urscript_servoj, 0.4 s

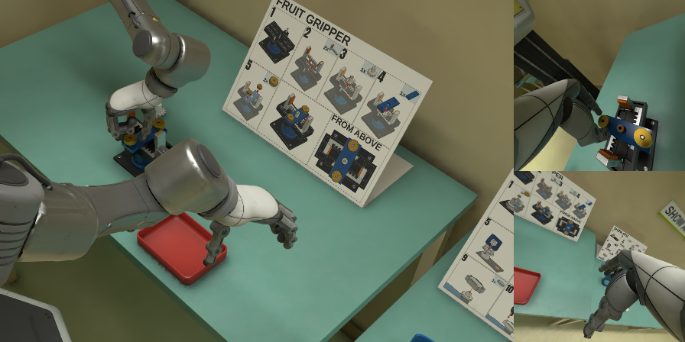R joints -4 111 -30 134 32 -31 80, 471 -457 256, 0 0 -100, 100 0 0, 104, tips 9 -10 133, 25 112 135, 7 113 135, -11 113 131. L joints 68 20 -79 96 103 -99 -113, 448 -8 108, 0 -1 -100, 92 -39 1, 17, tips 15 -27 134, 16 -74 136, 7 -47 80, -11 -44 71. Torso joints 825. Base. Camera 93 -1075 1132, 38 60 -70, 89 -45 9
servoj([-0.0723, 1.9437, -0.5271, 2.3464, 0.5609, -0.5430, 1.3979]) # right
rq_move(0) # right
set_thumb([0.009, -0.010, 0.133]) # right
set_index([0.025, 0.112, 0.135]) # right
set_middle([0.007, 0.113, 0.135]) # right
set_ring([-0.011, 0.113, 0.131]) # right
servoj([1.1909, 0.3474, -1.3702, 1.6804, 1.7966, -1.7273, -1.9682]) # left
rq_move(214) # left
set_thumb([0.015, -0.027, 0.134]) # left
set_index([0.016, -0.074, 0.136]) # left
set_middle([0.007, -0.047, 0.080]) # left
set_ring([-0.011, -0.044, 0.071]) # left
set_torso([0.825])
set_base([0.000, 0.000, 0.0000])

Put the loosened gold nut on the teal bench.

servoj([-0.0711, 1.9419, -0.5238, 2.3491, 0.5654, -0.5480, 1.3950]) # right
servoj([1.3942, 0.2528, -1.6532, 1.7218, 1.7505, -1.7166, -2.4290]) # left
set_thumb([0.015, -0.028, 0.134]) # left
set_index([0.016, -0.073, 0.136]) # left
set_middle([0.006, -0.047, 0.080]) # left
set_base([0.000, 0.000, 0.0003])
